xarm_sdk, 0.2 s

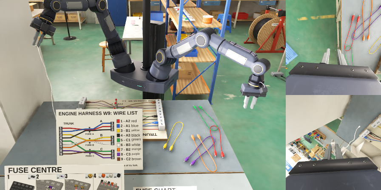R 641 -284 513, 62 -8 -78, -67 46 -58, 11. L 231 759 233, 0 0 -100, 37 -93 0, 23. Base. Camera 1320 749 878, -74 -43 -52, -50 87 0
right.set_servo_cartesian([641.3, -284.3, 512.8, -143.3, 13.2, -114.4])
right.set_gripper_position(89)
left.set_servo_cartesian([231.2, 758.9, 232.5, 180.0, -0.1, 21.9])
left.set_gripper_position(180)
base.move(0.0, 0.0, 0.0)

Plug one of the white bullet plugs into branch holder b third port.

right.set_servo_cartesian([645.5, -287.9, 504.2, -142.3, 13.0, -114.2])
right.set_gripper_position(4)
left.set_servo_cartesian([231.0, 759.0, 232.5, 180.0, -0.1, 21.9])
